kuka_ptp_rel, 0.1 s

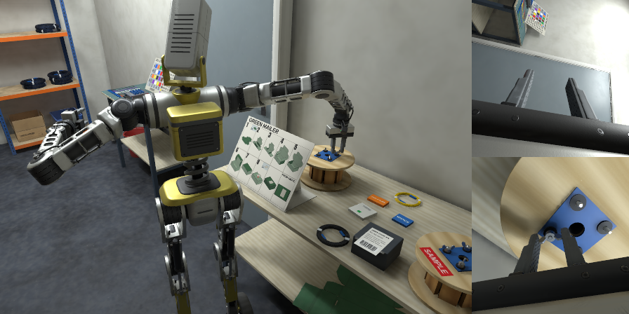R joints 66 134 -107 89 110 -57 -40, 7 -659 949, 1 0 -100, 23 97 0, 33. L joints -52 57 47 120 -26 20 4, 418 394 1128, 91 -41 0, 0 0 100, 50. Torso joints 480. Base. Camera -1119 223 1620, 84 -29 -46, -34 -94 -2

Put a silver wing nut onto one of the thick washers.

R: PTP_REL {A1 -0.01, A2 0.10, A3 -0.07, A4 0.01, A5 0.10, A6 0.13, A7 0.84}
R: GRIP(0.0)
